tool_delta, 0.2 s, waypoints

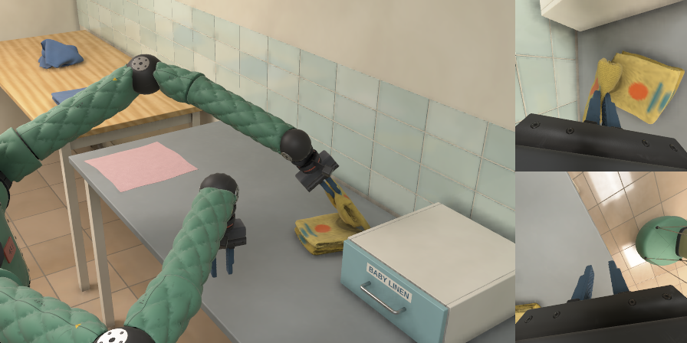R -78 879 1226, 1 100 0, -95 1 -32, 28. L 227 864 1589, 58 79 21, -74 61 -26, 5. Base. Camera 1020, 0 45 89, 100 -1 0

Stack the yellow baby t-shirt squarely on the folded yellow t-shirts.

R500500500 L501520499503500500499 B500500500
